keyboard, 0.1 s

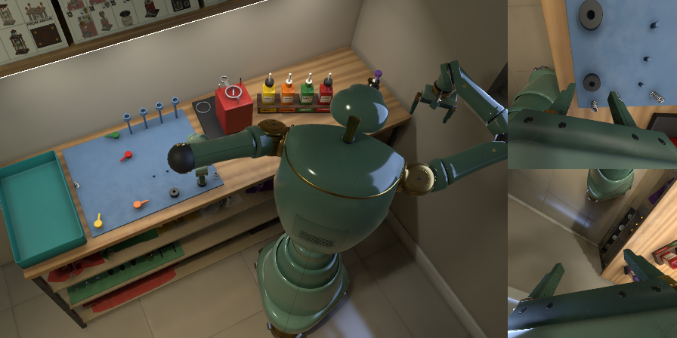R 691 1265 1093, 0 100 0, -95 0 32, 110. L -152 1574 1010, 0 100 1, -21 -1 98, 60. Base. Camera 2451, 3 83 55, 100 -4 0

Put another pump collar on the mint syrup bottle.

L> f3
